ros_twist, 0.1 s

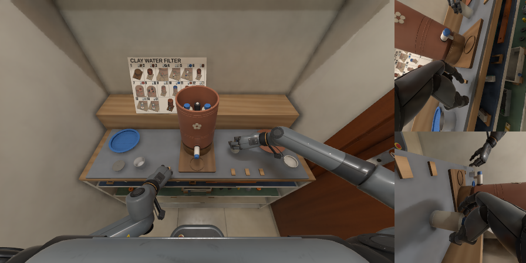R 544 -226 93, 64 19 -74, -28 96 1, 61, tips 17 8 123, 27 85 125, 6 85 125, -13 40 67. L 365 165 62, 34 30 -89, -81 58 -11, 20, tips 17 -21 124, 26 -72 125, 6 -44 74, -13 -40 66. Base. Head 0 50. Camera 127 0 687, 64 0 -77, 0 -100 0

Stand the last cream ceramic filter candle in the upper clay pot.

right_twist: {linear: {x: 0.003, y: -0.003, z: -0.002}, angular: {x: -0.16, y: 0.45, z: 0.00}}
right_gripper: {position: 0.061}
right_thumb: {thumb_x: 0.000, thumb_y: 0.000, thumb_z: 0.000}
right_index: {index_x: 0.000, index_y: 0.000, index_z: 0.000}
right_middle: {middle_x: 0.000, middle_y: 0.000, middle_z: 0.000}
right_ring: {ring_x: 0.000, ring_y: 0.000, ring_z: 0.000}
left_twist: {linear: {x: 0.000, y: 0.000, z: 0.000}, angular: {x: 0.00, y: 0.00, z: 0.00}}
left_gripper: {position: 0.020}
left_thumb: {thumb_x: 0.000, thumb_y: 0.000, thumb_z: 0.000}
left_index: {index_x: 0.000, index_y: 0.000, index_z: 0.000}
left_middle: {middle_x: 0.000, middle_y: 0.000, middle_z: 0.000}
left_ring: {ring_x: 0.000, ring_y: 0.000, ring_z: 0.000}
cmd_vel: {linear: {x: 0.000, y: 0.000}, angular: {z: 0.00}}
head: {pan: 0.00, tilt: 0.00}
